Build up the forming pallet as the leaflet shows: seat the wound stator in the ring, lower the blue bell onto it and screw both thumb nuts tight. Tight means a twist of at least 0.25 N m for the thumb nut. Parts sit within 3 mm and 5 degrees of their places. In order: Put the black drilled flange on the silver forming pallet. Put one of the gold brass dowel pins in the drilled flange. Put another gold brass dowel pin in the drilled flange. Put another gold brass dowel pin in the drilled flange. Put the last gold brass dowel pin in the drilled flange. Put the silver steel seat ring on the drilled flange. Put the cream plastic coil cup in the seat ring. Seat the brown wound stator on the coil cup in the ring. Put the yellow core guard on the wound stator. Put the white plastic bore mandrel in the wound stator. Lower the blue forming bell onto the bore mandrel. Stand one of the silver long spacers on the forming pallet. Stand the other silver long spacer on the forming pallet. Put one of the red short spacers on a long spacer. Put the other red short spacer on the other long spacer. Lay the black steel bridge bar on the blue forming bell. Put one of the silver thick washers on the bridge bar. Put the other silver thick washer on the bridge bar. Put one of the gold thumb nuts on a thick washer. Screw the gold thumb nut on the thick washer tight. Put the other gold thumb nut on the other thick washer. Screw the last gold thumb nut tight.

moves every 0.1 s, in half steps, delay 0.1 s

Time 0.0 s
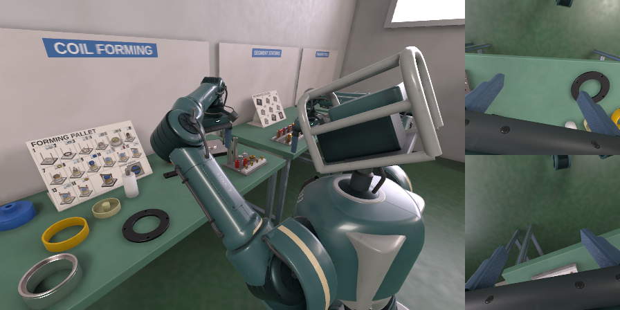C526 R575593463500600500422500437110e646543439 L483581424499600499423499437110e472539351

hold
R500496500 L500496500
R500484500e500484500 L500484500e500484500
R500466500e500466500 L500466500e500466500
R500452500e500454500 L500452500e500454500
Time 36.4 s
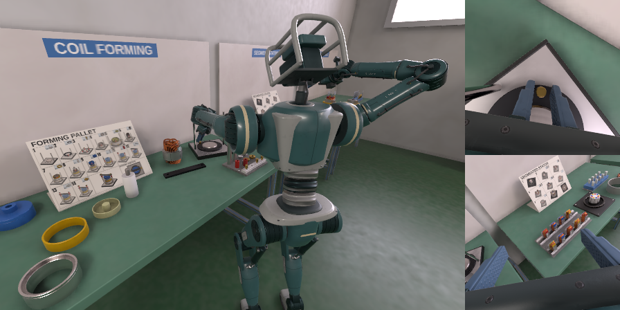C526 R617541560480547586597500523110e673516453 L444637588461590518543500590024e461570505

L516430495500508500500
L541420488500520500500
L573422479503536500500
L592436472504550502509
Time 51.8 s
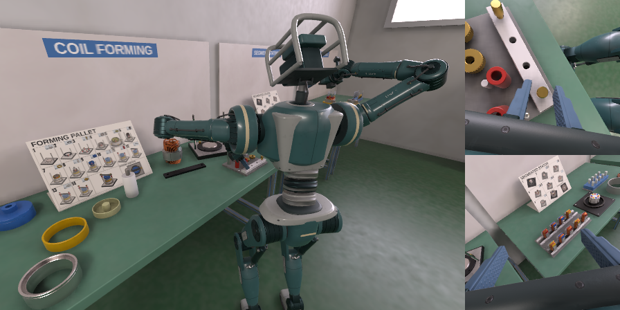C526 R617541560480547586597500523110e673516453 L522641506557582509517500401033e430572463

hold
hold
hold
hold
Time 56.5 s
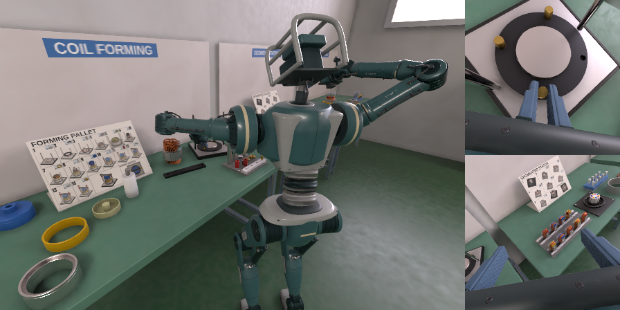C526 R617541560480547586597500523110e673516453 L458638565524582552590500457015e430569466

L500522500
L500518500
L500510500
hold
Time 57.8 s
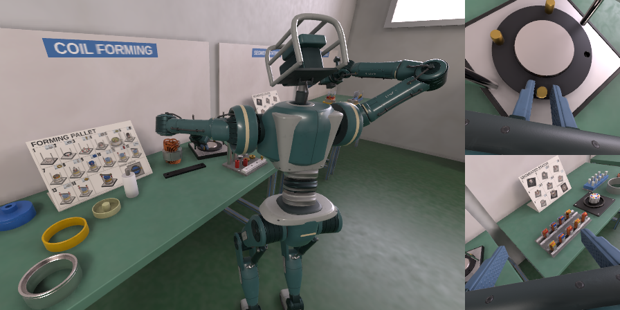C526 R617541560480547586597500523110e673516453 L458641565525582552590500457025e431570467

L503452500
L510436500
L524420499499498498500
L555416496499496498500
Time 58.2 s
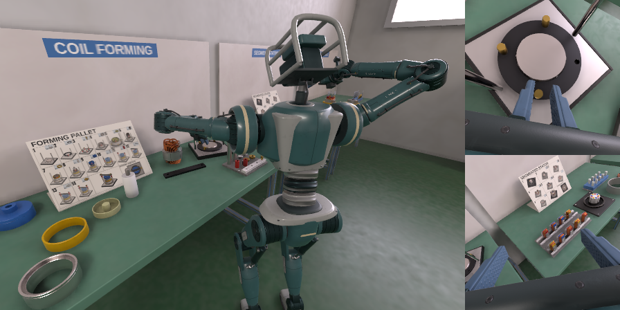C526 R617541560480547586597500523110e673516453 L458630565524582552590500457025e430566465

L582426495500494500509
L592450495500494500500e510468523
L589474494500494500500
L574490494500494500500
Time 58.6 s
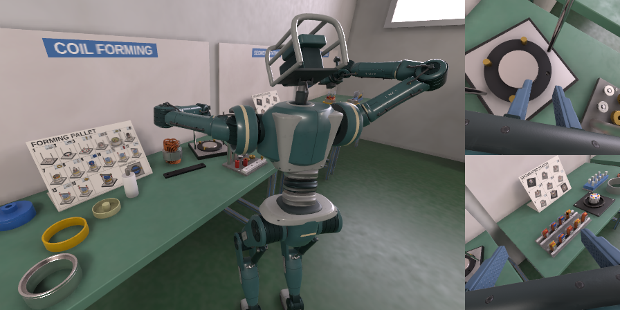C526 R617541560480547586597500523110e673516453 L473615564522582553592500461033e431560467

L562498495500494500500
L569500492499494498500
L589502484499494498500
L606502474500492500500
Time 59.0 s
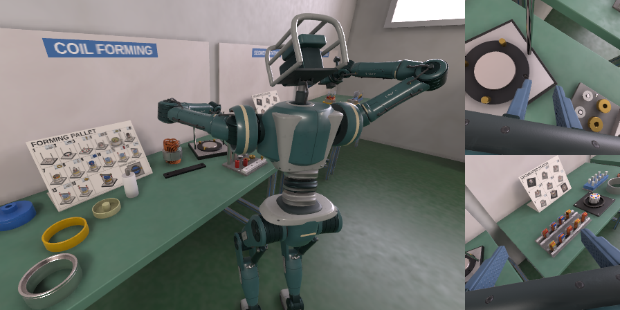C526 R616541560480547586597500523110e673516453 L488614562520582554594500465034e433558473

L615500462500492500500e533488556
L615500452500490500500e537484557
L605500446500490500500
L584500448500492500500
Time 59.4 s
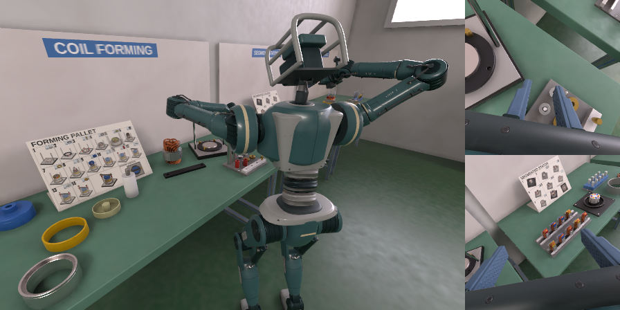C526 R617541560480547586597500523110e673516453 L511614555517582555596500471034e440555484

L564500455499494498500
L552504460499494498500
L551506458
L564514448500494500500e549498548
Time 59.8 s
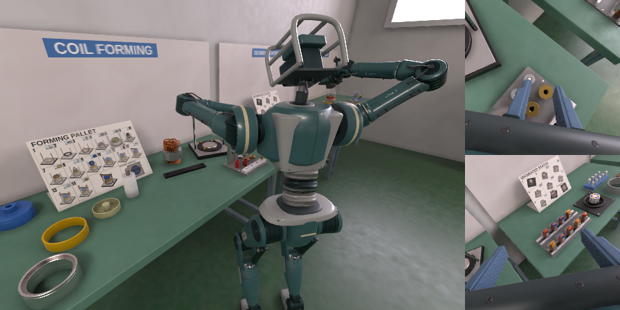C526 R617541560480547586597500523110e673516453 L526614545514582556597500476034e448555494

L575530440500492500500
L568552445498494501500
L551566458498496501500
L527560476
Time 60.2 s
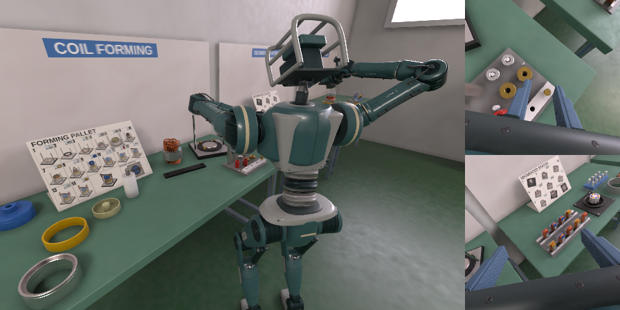C526 R617541560480547586597500523110e673516453 L540620534511582556598500480034e461558505

L510544490
L500524497
L500508500
hold
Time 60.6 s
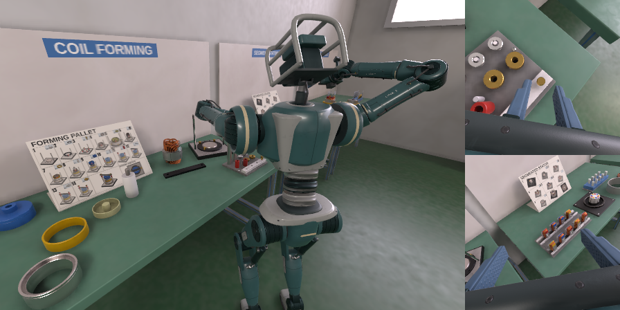C526 R617541560480547586597500523110e673516453 L544630530511582556598500481034e466565509

hold
L501510514e504498502
L505522529
L505538529
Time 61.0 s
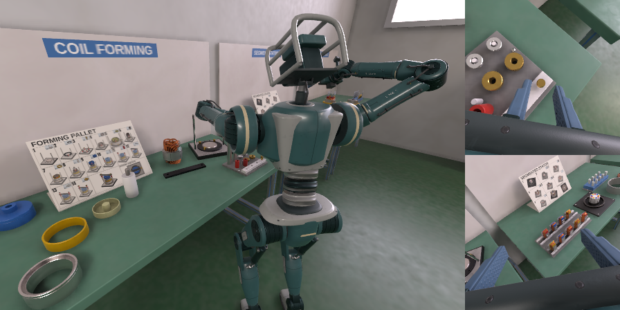C526 R617541560480547586597500523110e673516453 L544631532511582556598500481034e466565509

L503546520
L500540510
L501528504502500499500
hold
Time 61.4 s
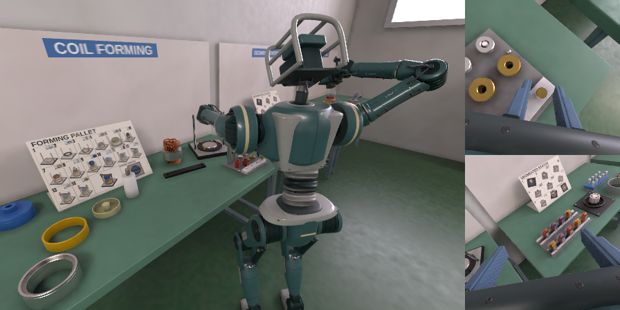C526 R617541560480547586597500523110e673516453 L545639536511582556598500481034e468570509

L500504500
L500500500
L500500500500500500467
hold
hold
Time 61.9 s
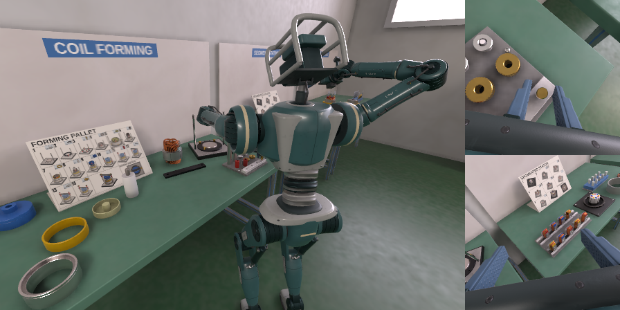C526 R617541560480547586597500523110e673516453 L545641536511582557598500481028e468572509

hold
hold
hold
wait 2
L500486500
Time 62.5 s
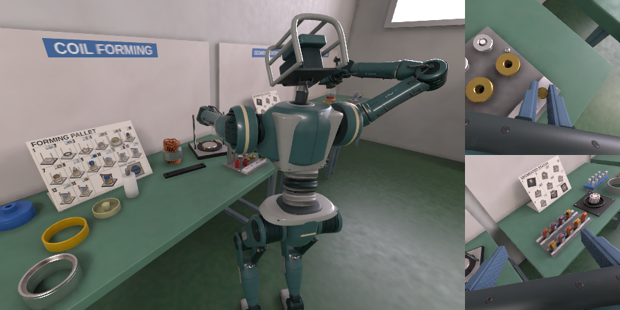C526 R617541560480547586597500523110e673516453 L545641536511582557598500481015e468572509

L500470500e498474501
L500460500
L500456500
L497446502500498500500
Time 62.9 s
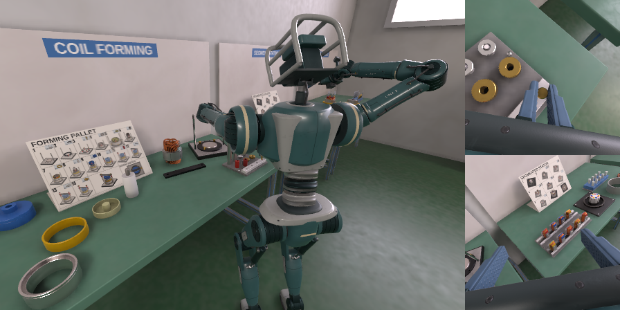C526 R617541560480547586597500523110e673516453 L545636536511582557598500481015e467568509

L489436506
L473426521500494500500e473446481
L457424533499490498500e462444471
L445442540499486498500
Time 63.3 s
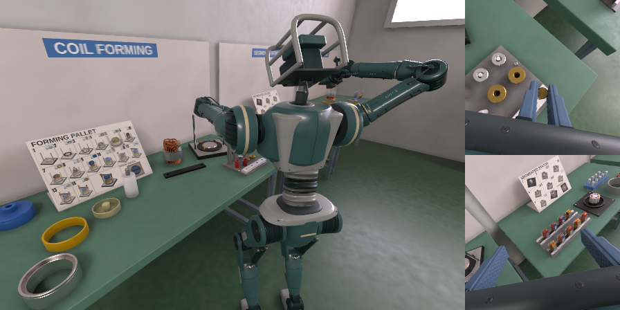C526 R617541560480547586597500523110e673516453 L542623538510582557599500483015e464559507

L443470541500486500500
L450490536501488502500
L454496533501490502500
L441500538500488500500
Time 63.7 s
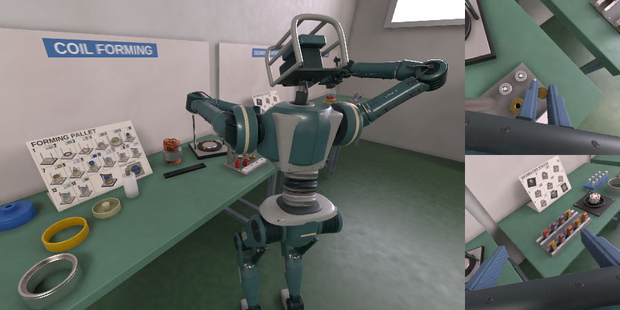C526 R616541560480547586597500523110e673516453 L531614546505582557600500492015e456555501

L423500547500484500500
L406500552500480500500e458500462
L399500550500480500500e463500463
L409500540500482500500e469500466
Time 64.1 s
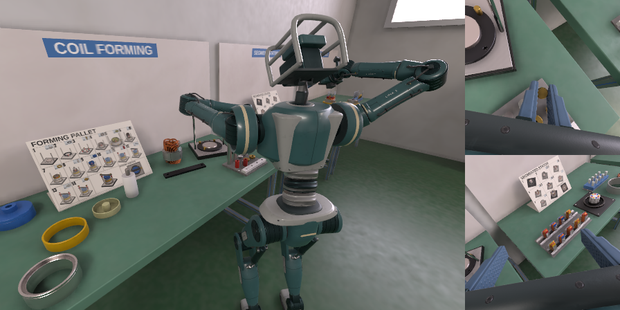C526 R617541560480547586597500523110e673516453 L516614556498582557600500504015e449555495

L425500527500486500500
L440500521501488502500
L446504519501488502500
L436520522500488500500
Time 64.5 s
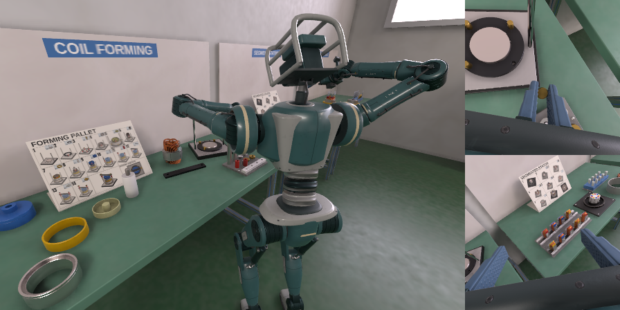C526 R617541560480547586597500523110e673516453 L499615562492582557599500514015e443556489

L426536525500486500500
L435558520500488500500
L455570514500492500500e495530496
L478564507e500524503
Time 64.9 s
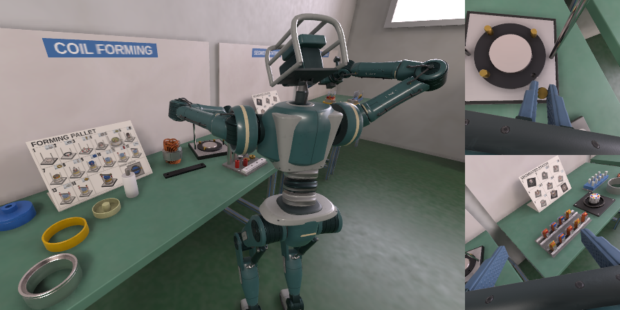C526 R616541560480547586597500523110e673516453 L485622567487582555597500524015e440561485

Re500500500 L492544503501498502500e504516505
L500522500
hold
hold
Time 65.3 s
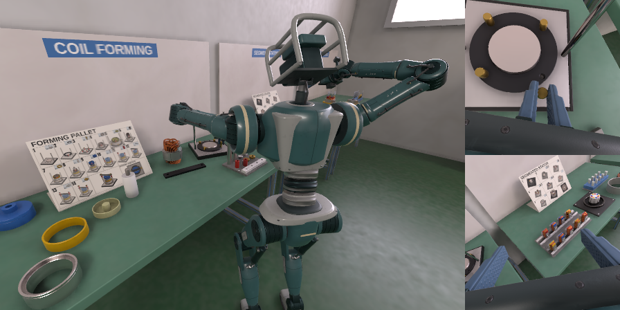C526 R617541560480547586597500523110e673516453 L482632568485582555597500526015e441565486

hold
L495502516
L490504533
L488508540
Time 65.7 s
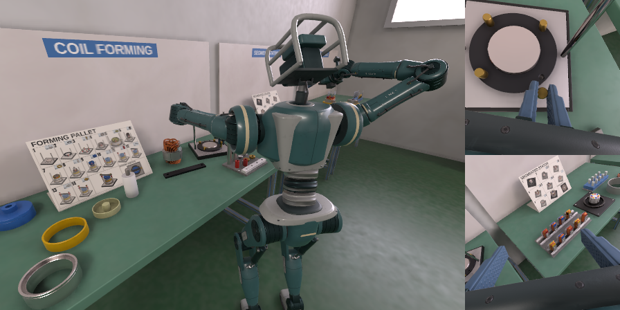C526 R617541560480547586597500523110e673516453 L482632569485582556597500526015e441565487

L490512536
L494514522
L499514508
L498512501
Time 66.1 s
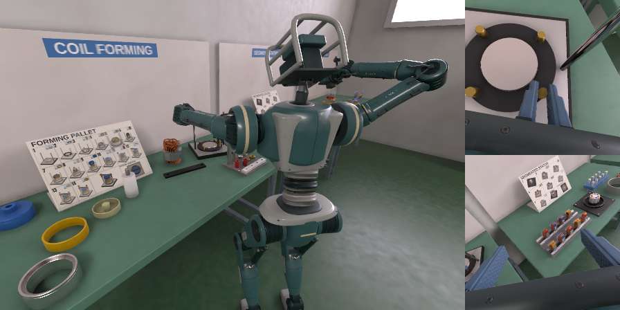C526 R617541560480547586597500523110e673516453 L480634576485582555597500526015e444566490

L499512498
L500508500
L500504500
hold
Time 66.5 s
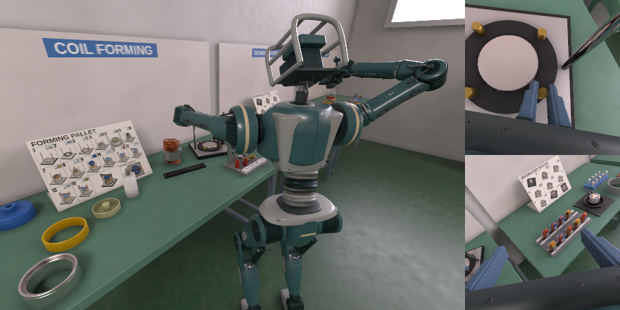C526 R617541560480547586597500523110e673516453 L480637576485582555597500525015e444568490

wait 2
L500510500
L500518500
L500522500
L500518500
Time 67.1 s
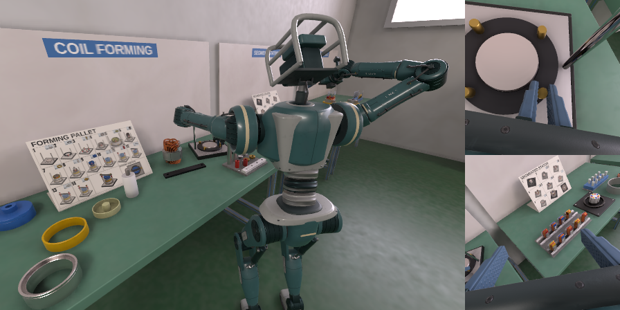C526 R617541560480547586597500523110e673516453 L480639576485582555597500526015e444569491

hold
hold
L500502500499500498510
hold
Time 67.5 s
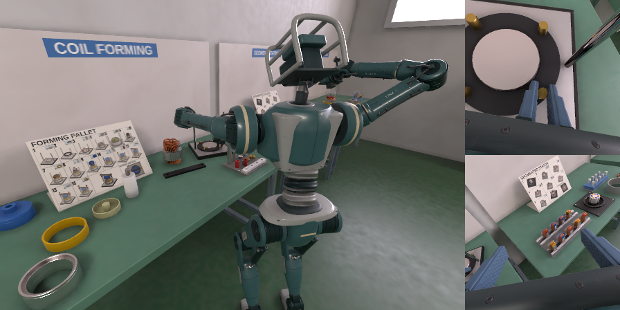C526 R617541560480547586597500523110e673516453 L480641576485582556597500526015e444570491

hold
hold
L501496502
L501484502e500488500
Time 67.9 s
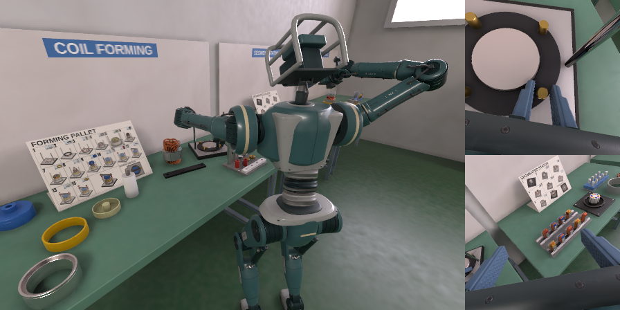C526 R617541560480547586597500523110e673516453 L480641576486582555597500526025e444570491

Re500500500 L500468500e498478497
L495462491500498500500e491476492
L487468480500494500500
L471470456499488498500
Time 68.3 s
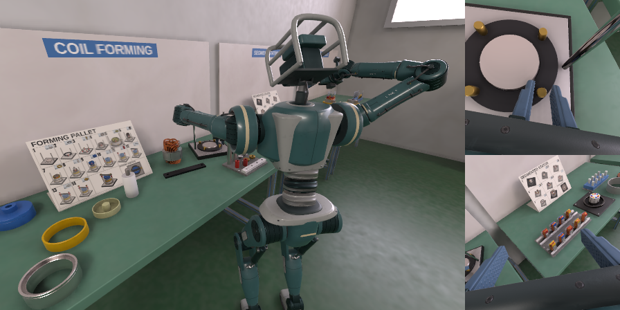C526 R617541560480547586597500523110e673516453 L479635575485582555596500527025e444566490

L455478429498482497538
L439486405498476497500
L430492393496472498500
L428498387495470496500e456496400
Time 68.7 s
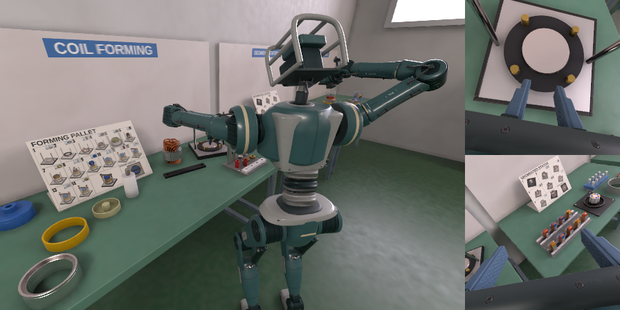C526 R617541560480547586597500523110e673516453 L469631559479583552592498540041e436564478

L426500385495470496500e463496397
L426500385495470496500
L426500385495468496500
L427502382495468496500
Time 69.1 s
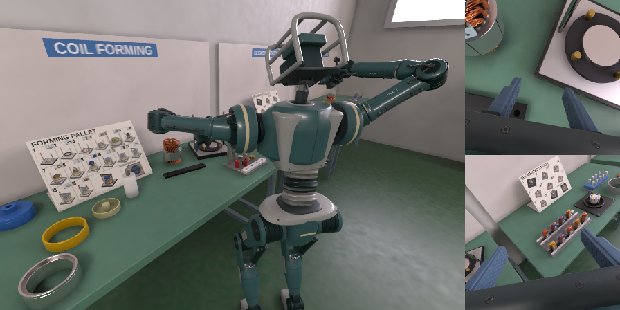C526 R617541560480547586597500523110e673515453 L454630535471585543581497559063e427564456

L427500382495468496500
L427500382495468496500
L428500384495470496500e523516373
L429500385494470495500e533520373
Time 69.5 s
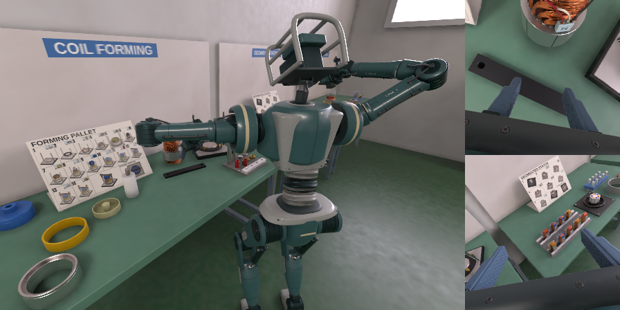C526 R617541560480547586597500523110e673515453 L439630511464587533565497576063e427566429

L430500383494470495500e545522379
L431500381495470496500
L435500381498470497500
L438500381498470497500
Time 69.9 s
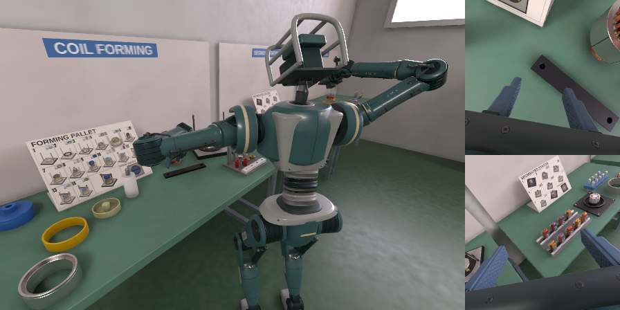C526 R617541560480547586597500523110e673516453 L424630486461590522547498588063e436570403

L440500380496470495500e571508415
L441498378496470495500e573504424
L447498376498470497500e574500433
L452498375499470496500e571498445
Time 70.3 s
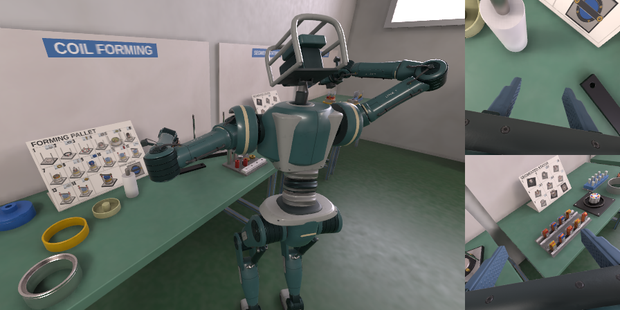C526 R617541560480547586597500523110e673516453 L412629460461591512527498596063e451572383

L455498376499470496500e567496453
L456498375499470496500e562498462
L459498375499470496500e555500470
L464500384501472494500e544486476
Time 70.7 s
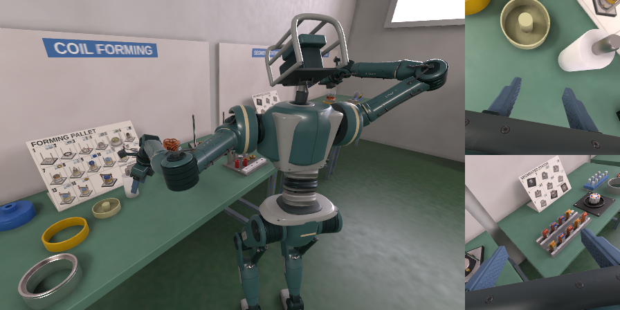C526 R617541560480547586597500523110e673516453 L402629434462593504505498600063e466571373

L468500396501474494500e525428486
Re500500500 L469498398499474496500e507376502
L466496387499472496500e498370517
L461496378502470496500e498420517
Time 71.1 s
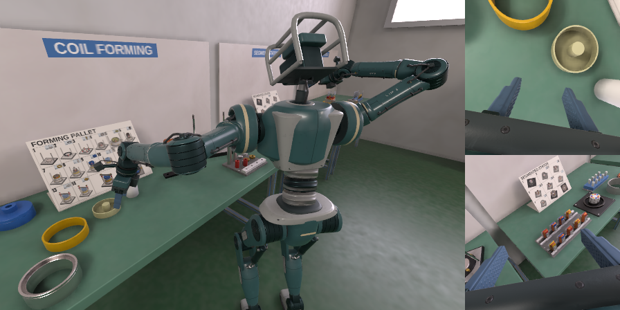C526 R617541560480547586597500523110e673515453 L395629411466594497485498599063e472558370

L459496372502470496500e501470507
L462498373499470496500e497506500
L463500374499470496500
L462500375501470494500
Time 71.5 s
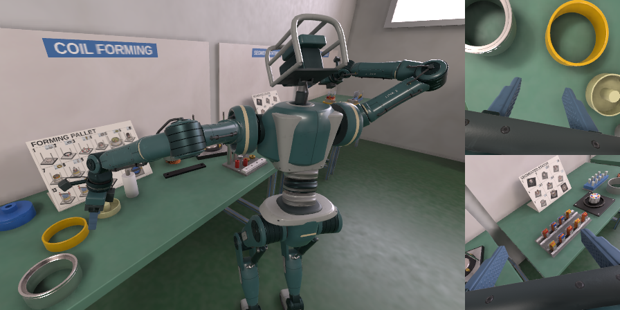C526 R617541560480547586597500523110e673516453 L387628384471595490464498593063e471548372

L463502374501470494500
L464502378501472494500
L468506390499474496500
L474510411500478497500
